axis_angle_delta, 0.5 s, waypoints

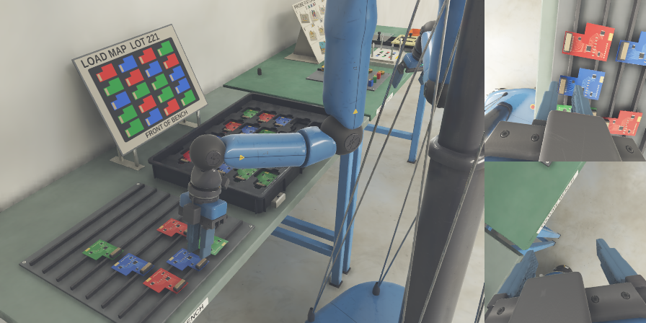R 341 -473 114, 39 -20 -90, -45 -89 0, 94. L 150 562 57, -7 25 -97, 96 27 0, 25. Base. Camera -524 932 729, 69 -51 -51, -62 -79 -4

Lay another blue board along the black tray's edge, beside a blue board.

right position: 0.0 0.0 0.0
left position: -0.5 0.3 -1.0; rotation: 0.00 0.00 1.00 1.0
base: 0.0 0.0 0.0
